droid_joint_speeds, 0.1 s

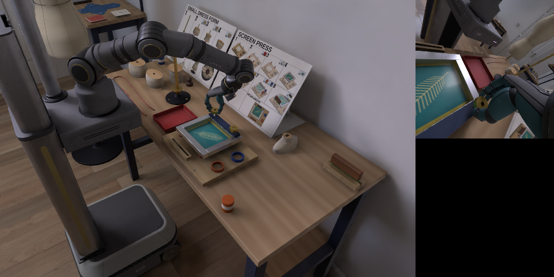R joints 49 59 26 65 -1 90 -143, 432 -201 87, 0 0 -100, -42 91 0, 24, tips 13 20 104, 18 56 105, 4 57 105. Torso joints 530. Base. Camera -128 -1003 762, 42 64 -64, 83 -55 0

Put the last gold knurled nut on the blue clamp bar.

[0.00, 0.02, -0.01, -0.01, -0.01, -0.01, -0.01, 0.89, 0.000, 0.000, 0.000, 0.000, 0.000, 0.000, 0.000, 0.000, 0.000, 0.000, 0.000, 0.000, 0.00]
